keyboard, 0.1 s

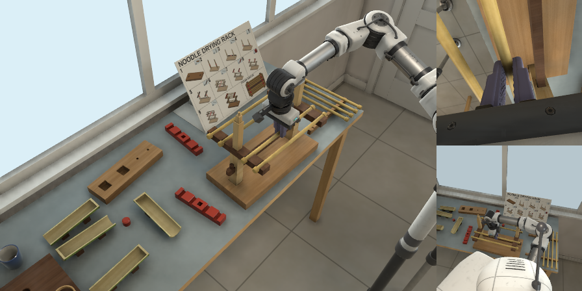R 203 905 931, 12 99 12, -70 0 71, 11. Base. Camera 1100, 0 72 69, 100 0 0

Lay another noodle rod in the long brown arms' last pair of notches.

> z11
